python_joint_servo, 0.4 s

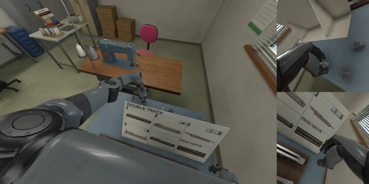R joints -26 115 -72 133 -69 -50 156, 155 -356 128, 0 0 -100, 100 -9 0, 29, tips 17 24 123, 26 69 125, 6 70 124, -13 40 66. L joints 56 16 -83 11 -57 82 40, 542 121 30, 0 0 -100, 69 72 0, 29, tips 17 -24 123, 26 -70 125, 6 -69 125, -13 -40 66. Torso joints 739. Base. Camera 120 20 744, 56 17 -81, 29 -96 0
right.servo_j([-0.458, 2.015, -1.254, 2.330, -1.199, -0.866, 2.730])
right.gripper.move(0.029)
right.move_thumb(0.017, 0.024, 0.123)
right.move_index(0.026, 0.069, 0.125)
right.move_middle(0.006, 0.070, 0.124)
right.move_ring(-0.013, 0.040, 0.066)
left.servo_j([0.985, 0.272, -1.457, 0.197, -0.990, 1.439, 0.697])
left.gripper.move(0.029)
left.move_thumb(0.017, -0.024, 0.123)
left.move_index(0.026, -0.070, 0.125)
left.move_middle(0.006, -0.069, 0.125)
left.move_ring(-0.013, -0.040, 0.066)
torso.move(0.739)
base.move(0.000, 0.000, 0.000)

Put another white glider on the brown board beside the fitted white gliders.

right.servo_j([-0.458, 2.016, -1.254, 2.331, -1.199, -0.866, 2.730])
right.gripper.move(0.030)
right.move_index(0.025, 0.069, 0.125)
left.servo_j([0.986, 0.272, -1.458, 0.197, -0.991, 1.439, 0.698])
left.gripper.move(0.018)
left.move_thumb(0.017, -0.029, 0.123)
left.move_index(0.025, -0.063, 0.125)
left.move_middle(0.006, -0.064, 0.125)
